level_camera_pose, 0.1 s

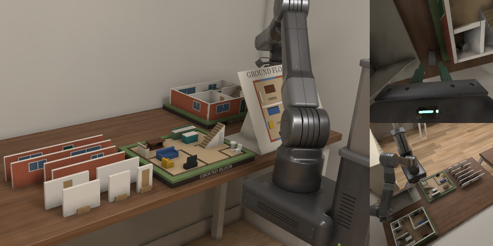R 405 561 1905, 0 100 1, -47 0 88, 36. Base. Camera 1460, 2 35 94, 100 -6 0
R601640726500600501453500588036 B500500500

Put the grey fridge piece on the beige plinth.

R601641726
